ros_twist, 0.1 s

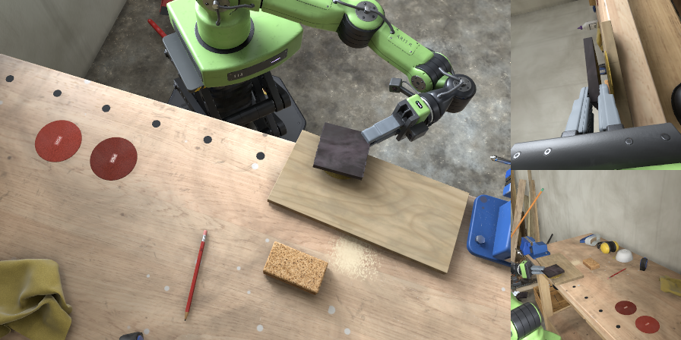R 476 124 43, 3 -100 0, 0 0 -100, 13. Camera 746 -273 923, -33 17 -93, 45 90 0

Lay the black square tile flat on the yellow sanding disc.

twist: {linear: {x: 0.002, y: 0.002, z: -0.006}, angular: {x: 0.00, y: 0.00, z: 0.00}}
gripper: {position: 0.000}
